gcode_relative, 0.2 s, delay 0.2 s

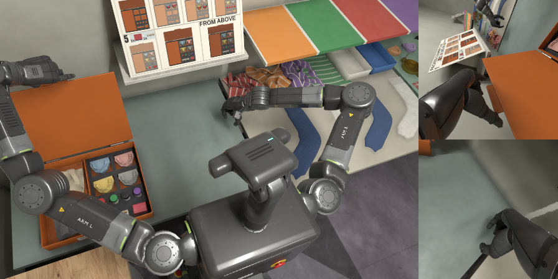R 487 -173 898, -10 0 -99, 90 42 -9, 25, tips 14 19 124, 15 74 125, 6 44 74, -10 40 66, -21 39 59. L 616 406 1187, 62 -1 -79, 1 100 0, 72, tips 15 12 123, 15 -106 124, 6 -44 75, -10 -40 66, -22 -39 60. Base. Camera -114 215 1901, 46 -23 -86, -34 -94 7

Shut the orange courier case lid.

T2 G91 G1 X4.2 Y0.1 Z-4.6 A0.0 B0.0 C0.0 S72.2
